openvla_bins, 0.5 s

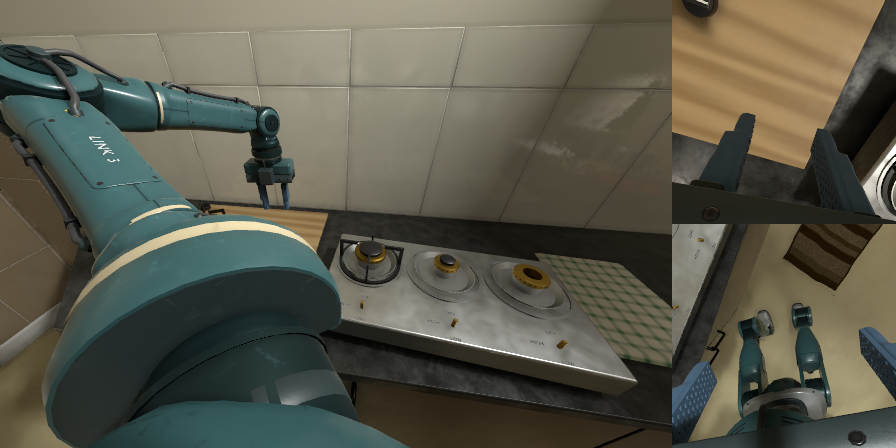R 377 10 12, 0 83 56, 50 49 -72, 110. L -162 -53 609, 0 82 57, 100 2 -3, 44. Base. Head 60 34. Camera 494, 0 -83 -56

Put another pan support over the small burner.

128 128 128 128 128 128 255 65 131 131 128 110 115 103 128 128 128 128 128
